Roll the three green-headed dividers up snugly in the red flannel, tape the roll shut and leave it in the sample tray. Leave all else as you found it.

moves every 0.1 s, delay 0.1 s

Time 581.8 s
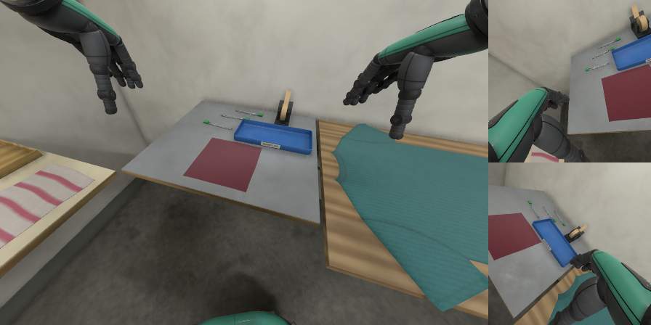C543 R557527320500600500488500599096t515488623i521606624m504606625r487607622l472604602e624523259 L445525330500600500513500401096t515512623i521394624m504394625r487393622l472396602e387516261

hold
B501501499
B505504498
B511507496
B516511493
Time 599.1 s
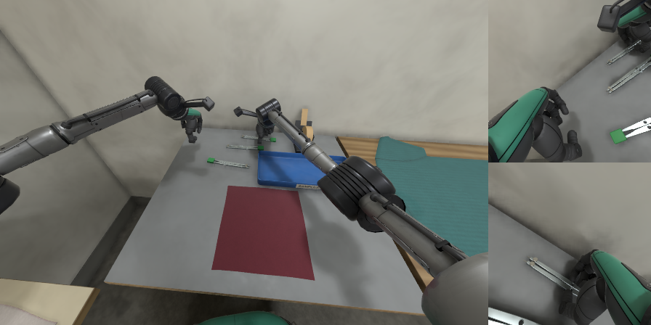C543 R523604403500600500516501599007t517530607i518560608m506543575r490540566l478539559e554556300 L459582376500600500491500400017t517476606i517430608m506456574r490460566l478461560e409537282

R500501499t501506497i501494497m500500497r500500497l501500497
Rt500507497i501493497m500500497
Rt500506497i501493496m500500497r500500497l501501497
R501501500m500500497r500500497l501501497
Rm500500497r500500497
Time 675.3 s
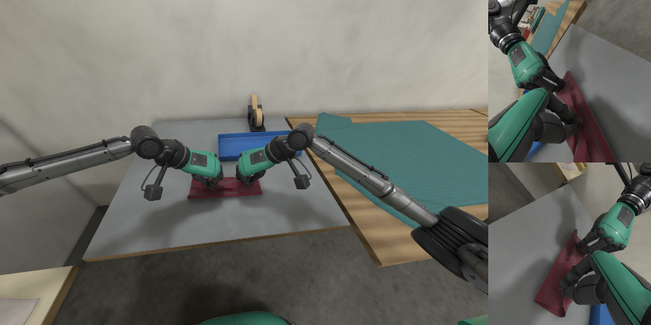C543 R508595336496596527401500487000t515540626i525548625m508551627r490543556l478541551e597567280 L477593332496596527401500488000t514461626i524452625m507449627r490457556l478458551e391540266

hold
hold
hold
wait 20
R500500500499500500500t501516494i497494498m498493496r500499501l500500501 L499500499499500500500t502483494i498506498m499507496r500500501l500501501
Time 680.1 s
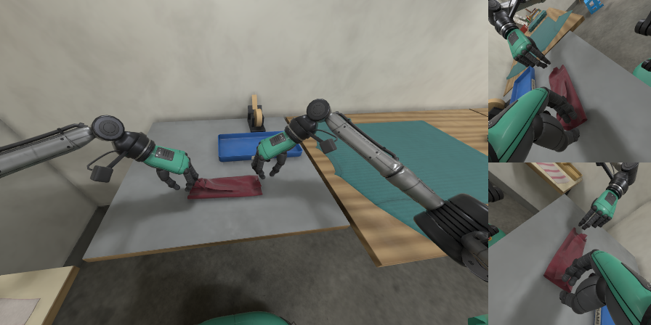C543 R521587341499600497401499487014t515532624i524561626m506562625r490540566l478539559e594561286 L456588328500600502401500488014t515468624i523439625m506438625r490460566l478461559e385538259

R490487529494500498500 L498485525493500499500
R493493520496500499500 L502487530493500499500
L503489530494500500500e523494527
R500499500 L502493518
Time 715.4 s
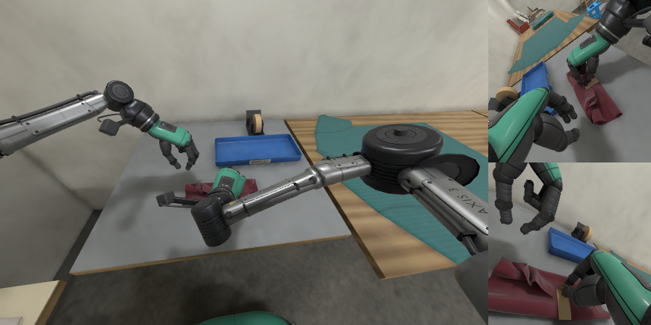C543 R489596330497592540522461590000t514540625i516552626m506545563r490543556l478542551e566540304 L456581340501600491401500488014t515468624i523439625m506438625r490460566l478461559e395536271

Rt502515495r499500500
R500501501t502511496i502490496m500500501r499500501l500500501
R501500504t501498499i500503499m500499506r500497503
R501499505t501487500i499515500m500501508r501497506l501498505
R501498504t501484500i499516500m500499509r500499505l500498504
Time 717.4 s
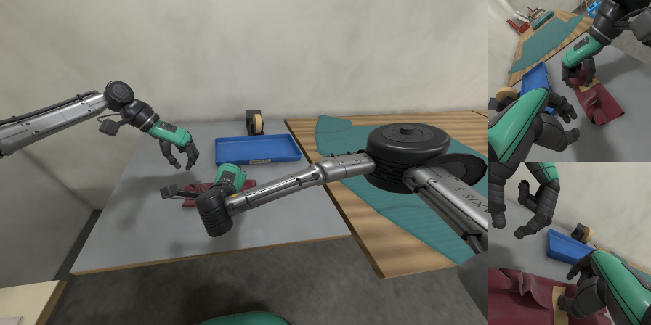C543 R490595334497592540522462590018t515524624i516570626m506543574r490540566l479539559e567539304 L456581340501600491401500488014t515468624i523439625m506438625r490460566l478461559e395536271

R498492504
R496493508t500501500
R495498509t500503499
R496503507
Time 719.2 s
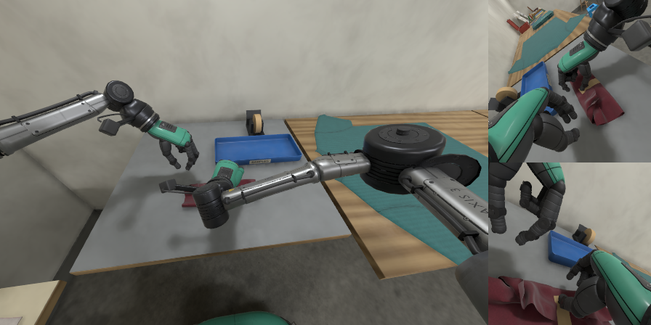C543 R488595337497592540522462590016t515526624i516570626m506543574r490540566l479539559e566540304 L456581340501600491401500488014t515468624i523439625m506438625r490460566l478461559e395536271

hold
R500496500t500495501
R501492500t500495500
R501491496501500500500
R503494490t500501500
R503496484t500503500
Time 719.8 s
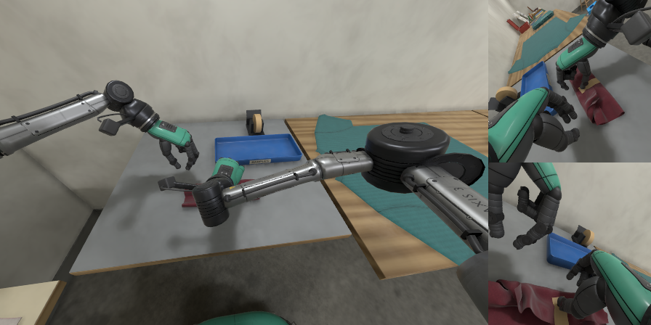C543 R488592336497592540522462590020t515521625i516570626m506543574r490540566l479539559e567539304 L456581340501600491401500488014t515468624i523439625m506438625r490460566l478461559e395536271

R504499482
R504500481e500500500
R504501483e499499500
R502502487
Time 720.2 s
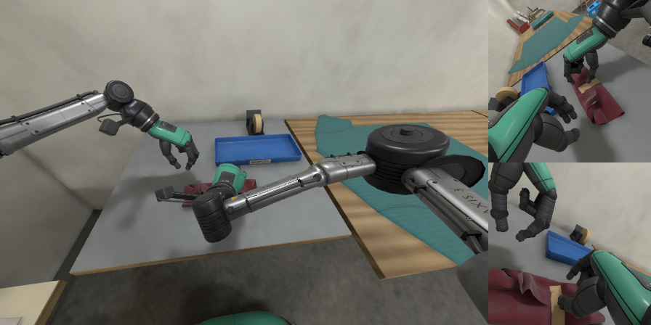C543 R490592330497591540522461590018t515524625i516570626m506543574r490540566l479539559e567539304 L456581340501600491401500488014t515468624i523439625m506438625r490460566l478461559e395536271

R501505492
R500507497
R500507499
R500505500
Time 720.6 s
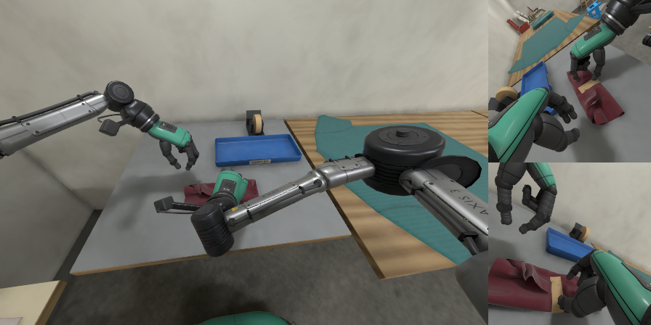C543 R490594326497591540522461589017t515524625i516570626m506543574r490540566l479539559e567541304 L456581340501600491401500488014t515468624i523439625m506438625r490460566l478461559e395536271

hold
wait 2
R500500500
R500501500
R500503500
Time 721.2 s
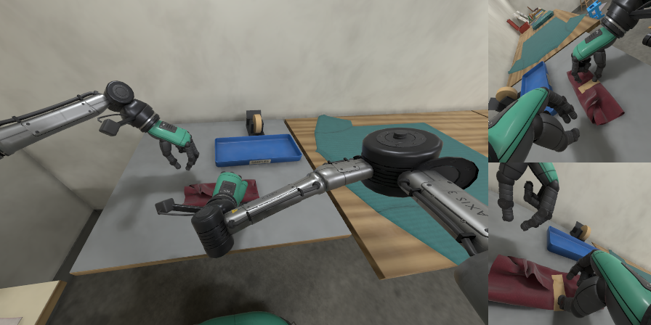C543 R490595326497591540522461590017t515524625i516570626m506543574r490540566l479539559e567541304 L456581340501600491401500488014t515468624i523439625m506438625r490460566l478461559e395536271

R501503500
R501503499
hold
R500502500
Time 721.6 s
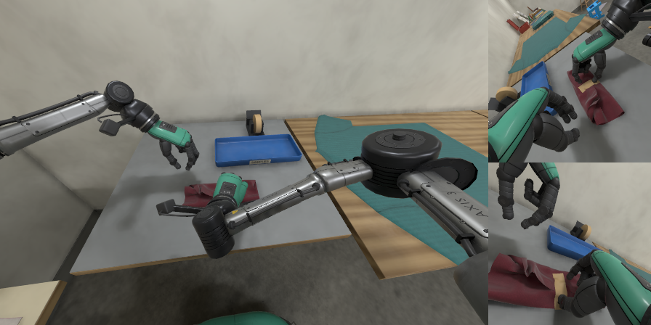C543 R490596326497591540522461590016t515525625i516570626m506543574r490540566l479539559e567542304 L456581340501600491401500488014t515468624i523439625m506438625r490460566l478461559e395536271

hold
Rt499498500
R500500500
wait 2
R500501500
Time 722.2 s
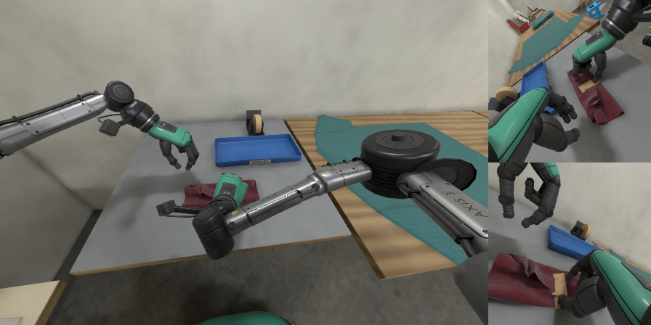C543 R490597326497591540522461590016t515525624i516570626m506543574r490540566l479539559e567542304 L456581340501600491401500488014t515468624i523439625m506438625r490460566l478461559e395536271

R500502500t500498500
hold
Rt500497500
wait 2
R500495500t500496501 L501501494502500493500t500504500i500496500m500496500
R500489501 L502502488504499485500
R499486503t500498501 L501503485504499482500t500503500
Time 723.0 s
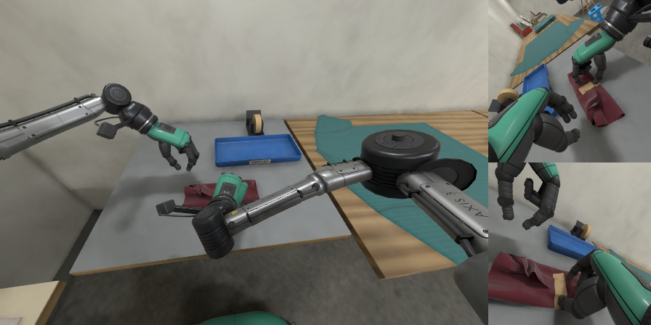C543 R490595326497592540522461590019t515522625i516570626m506543574r490540566l479539559e567541303 L457582338511599494401510488020t515471624i523436625m506435625r490460566l478461559e391539267

R499488505t500502500 L502503485504499482500
R499493512 L503504486504499482500
R498497519 L503504486504499481500
R497500522e501495501 L502504486504499481500
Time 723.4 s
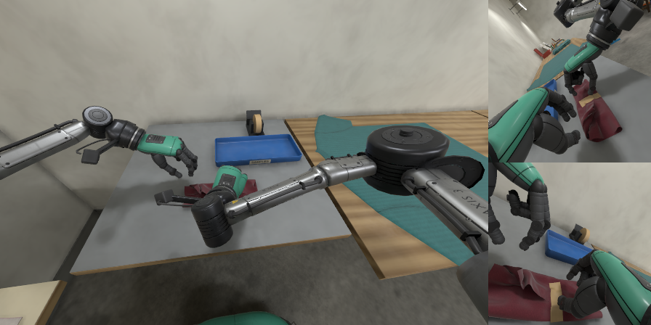C543 R490592331497592540522461590018t515524625i516570626m506543574r490540566l479539559e568540304 L459583332536593500407536488022t515472624i523435625m506434625r490460566l478461559e386546257

R497500520 L502505486505499482500
R498502514 L502505485505499482500e493512479
R499505507 L503504486504499483500e495511482
R500508502 L502502492502499489500e497507490
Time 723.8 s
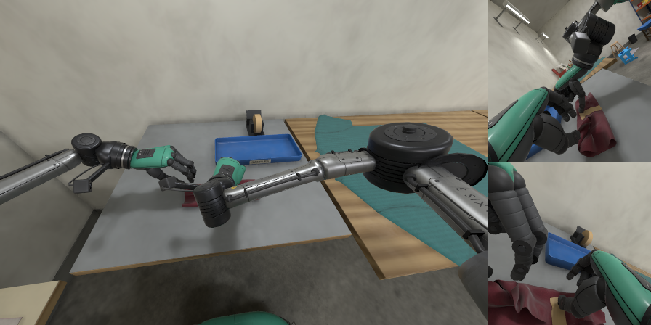C543 R489593337497592540522461590018t515524625i516570626m506543574r490540566l479539559e568539304 L461584327558581507419558490022t515472624i523435625m506434625r490460566l478461559e383551248

R500508500 L501502497
R500505501
hold
hold
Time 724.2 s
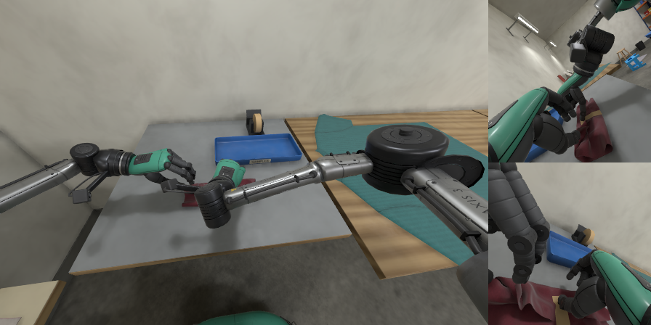C543 R489594338497591540522461590017t515525624i516570626m506543574r490540566l479539559e567540304 L461584326561579508422561490022t515472624i523435625m506434625r490460566l478461559e382551247

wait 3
Rt500499500
R500501500
hold
R500501500t500498500
R500502500
hold
hold
L505504500
Rt499497501 L510509500
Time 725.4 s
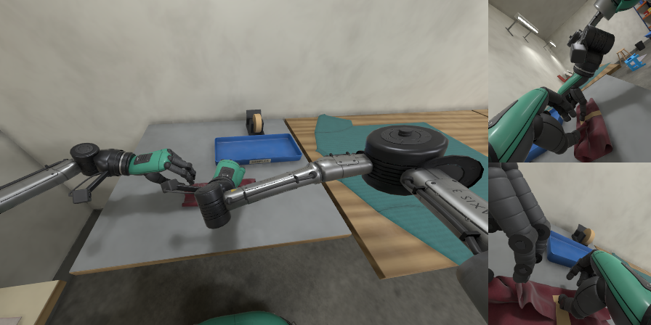C543 R489595337497591540522461590016t515525624i516570626m506543574r490540566l479539559e567540304 L461584326561579508422561490022t515472624i523435625m506434625r490460566l478461559e382552248

L511511500
L510510500
Rt500496501 L507509500
L506507500
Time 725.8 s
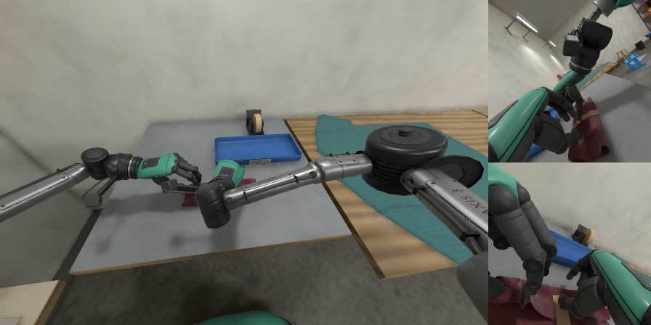C543 R489595337497592540522461590016t515525624i516570626m506543574r490540566l479539559e567540304 L466589326561579507422561490022t515472624i523435625m506434625r490460566l478461559e384554249

L503504501
hold
Rt500495501
hold
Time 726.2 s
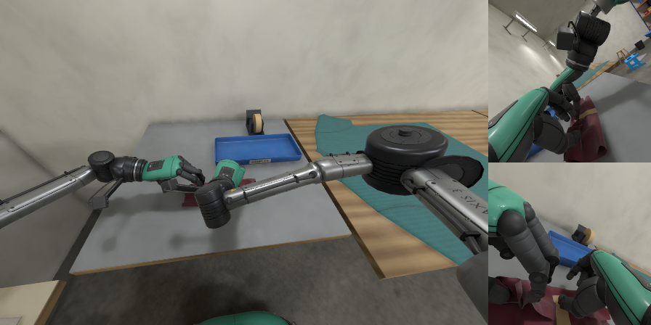C543 R489595338497591540522461590017t515525624i516570626m506543574r490540566l479539559e567540304 L467590326561579508422561490022t515472624i523435625m506434625r490460566l478461559e384555249

Lt500497500i500502500m500503500
Lt500494500i500504500m500505500
Lm500505500
Lt500495500i500504500m500505500
Lt500496500i500504500m500505500
Rt500495501 Lt500496500i500504500m500505500
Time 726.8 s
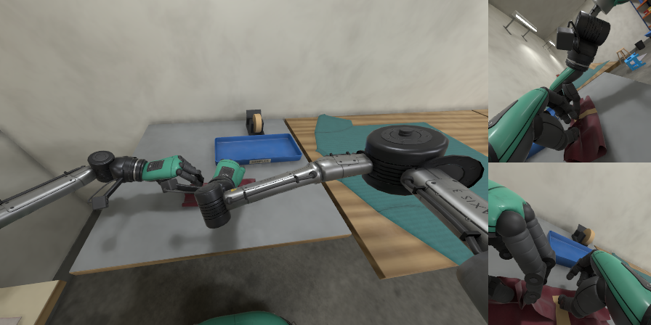C543 R489595338497591540522461590017t515525624i516570626m506543574r490540566l479539559e567540304 L467590326561579508422561490011t515466624i524439625m506440625r490460566l478461559e384555249

Lt500496500i500504500m500505500
Lt500496500i500504500m500505500
Lt500495500i500505500m500505500
Rt500494500 Lt500495500i500505500m500504500
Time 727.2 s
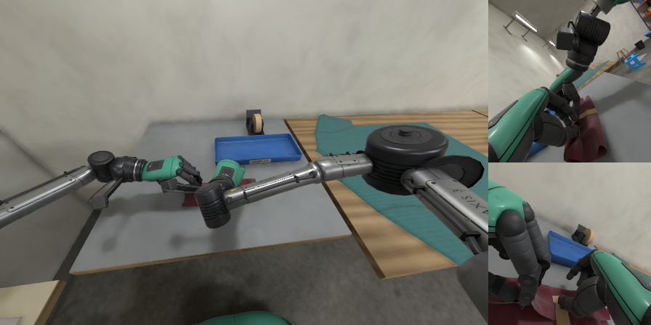C543 R489595338497591540522461590017t515525625i516570626m506543574r490540566l479539559e567540304 L467590326561579508422561490000t515461624i524444625m507447626r490460566l478461559e384555249

Lt500494500i500505500m500506500
Li500505499
Li500502499m499504498
Lt500490497i499504499m499506497r500500499l501500499
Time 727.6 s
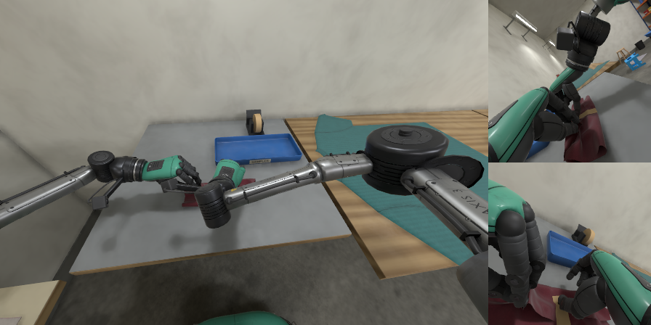C543 R489595338497591540522461590017t515524624i516570626m506543574r490540566l479539559e567540304 L467590326561579508422561490000t515459626i524449626m507449628r490460566l478461559e384555249

Lt501484495i498507498m499509495r500500497l501500497
Lt501483494i497508497
Lr500500497l501500497
Li498507497m498508496r500500497l501499497
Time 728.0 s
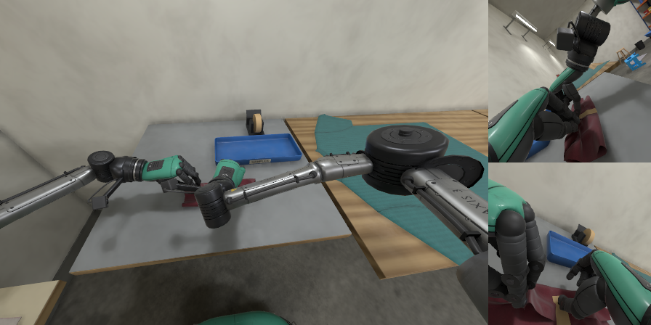C543 R489595338497591540522461590017t515524624i516570626m506543574r490540566l479539559e567540304 L467590326561579508422561490000t516457626i524451625m507451626r490460563l479461557e384555249

Rt500495501 Li498508497
Lr500500497l500500498
Ll500500498
Lr500499497
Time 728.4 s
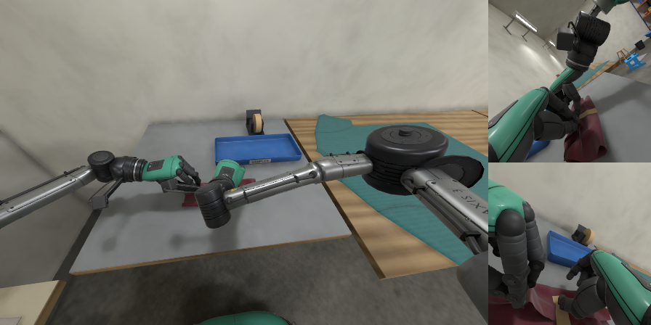C543 R489595338497591540522461590017t515524624i516570626m506543574r490540566l479539559e567540304 L467590326561579508422561490000t515457625i524451625m506451626r490460560l479460554e384555249

L498500499l500499498
L495500498
Rt499494502 L494500498r500499499l500499499
L494500498l500499499
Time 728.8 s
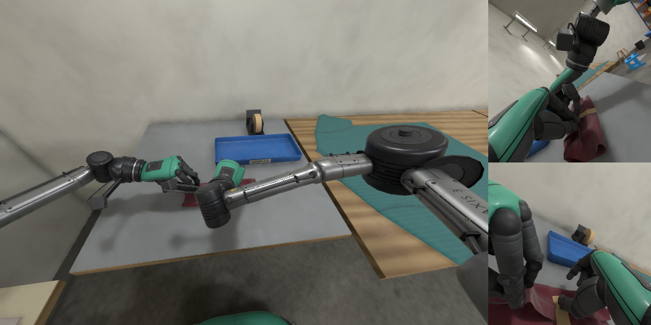C543 R489595338497591540522461590017t515524624i516570626m506543574r490540566l479539559e567540304 L466590326561579508422561490000t515457625i524451625m506451626r490459557l479460552e384554249

L494500498r500499499
L494500498r499499499
Rt500494500 L496500499r499499499
hold
